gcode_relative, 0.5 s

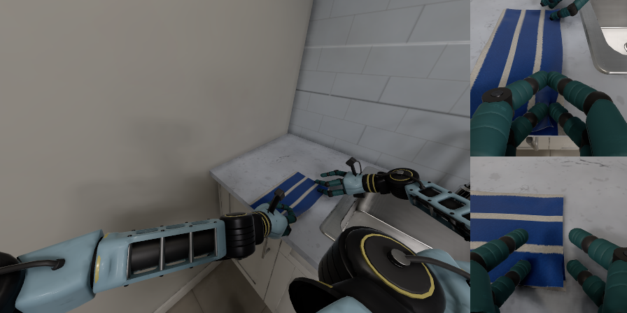R 244 -624 28, 84 5 -54, 5 -100 -1, 38, tips 19 -27 131, 19 27 131, -19 27 131, -19 -27 131. L 247 -365 53, 0 -86 -51, -100 0 0, 0, tips 19 4 132, 19 -6 134, -19 -8 133, -19 7 133. Camera 119 -62 453, 64 -54 -55, -65 -76 0

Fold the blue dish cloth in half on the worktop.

T1 G91 G1 X0.0 Y0.0 Z0.0 A0.0 B0.0 C0.0 S20.8
T1 M100 (thumb) 0.0 9.4 0.0
T1 M100 (index) 0.0 -8.5 0.0
T1 M100 (middle) 0.0 -9.4 -0.1
T1 M100 (ring) 0.0 10.7 0.0
